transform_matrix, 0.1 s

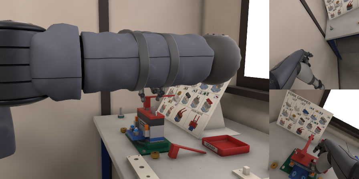R 573 -122 166, 14 20 -97, 82 -57 0, 23, tips 15 20 124, 15 73 125, 6 43 74, -10 40 66, -21 39 59. L 419 442 187, 0 0 -100, -100 0 0, 72, tips 15 12 123, 16 -105 124, 6 -44 74, -10 -40 66, -21 -39 60. Base. Camera -73 -542 308, 79 60 -15, 60 -80 0
right matrix: 0.553 0.821 0.143 0.573 0.796 -0.571 0.201 -0.122 0.247 0.003 -0.969 0.166; gripper: 0.023; thumb: 0.015 0.020 0.124; index: 0.015 0.073 0.125; middle: 0.006 0.043 0.074; ring: -0.010 0.040 0.066; little: -0.021 0.039 0.059
left matrix: 0.000 -1.000 0.000 0.419 -1.000 0.000 0.000 0.442 0.000 0.000 -1.000 0.187; gripper: 0.072; thumb: 0.015 0.012 0.123; index: 0.016 -0.105 0.124; middle: 0.006 -0.044 0.074; ring: -0.010 -0.040 0.066; little: -0.021 -0.039 0.060
base: 0.000 0.000 0.000

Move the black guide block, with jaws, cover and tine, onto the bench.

right matrix: 0.557 0.817 0.149 0.573 0.790 -0.577 0.210 -0.124 0.258 0.001 -0.966 0.160; middle: 0.006 0.044 0.074
left matrix: 0.000 -1.000 -0.001 0.419 -1.000 0.000 0.000 0.443 0.000 0.001 -1.000 0.186; index: 0.016 -0.106 0.124
base: 0.000 0.000 0.001
